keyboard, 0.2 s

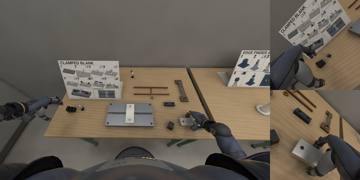R 376 663 220, 0 100 1, 2 -1 100, 64, tips 15 7 125, 24 86 126, 7 86 125, -10 40 66, -21 39 59. L -433 488 221, -1 100 1, -16 1 -99, 75, tips 15 -2 124, 24 -91 125, 7 -91 125, -10 -41 66, -22 -39 60. Base. Camera 682, 0 80 59, 100 0 0

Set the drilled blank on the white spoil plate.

R> f1 x8 thumb 0 3 0 index 0 -4 0 middle 0 -4 0
